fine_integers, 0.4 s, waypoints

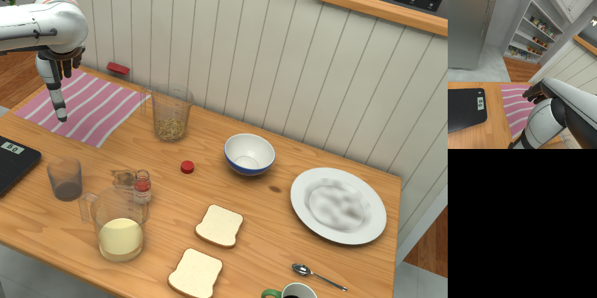R 497 -363 222, 0 0 -100, 100 0 0, 136, tips 21 -15 175, 30 148 177, 6 149 178, -18 150 173, -40 147 146. Camera -394 -322 873, 63 -38 -68, -40 -91 14
49670,-36293,22241,-22202,-22204,3,13630,2121,-1539,17530,2995,14843,17699,560,14914,17796,-1782,14968,17270,-3990,14700,14588

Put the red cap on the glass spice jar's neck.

47348,-41717,21414,-22037,-22379,20,10977,2149,313,17652,2983,13014,17828,567,13070,17792,-1773,13098,17273,-3990,13900,14988
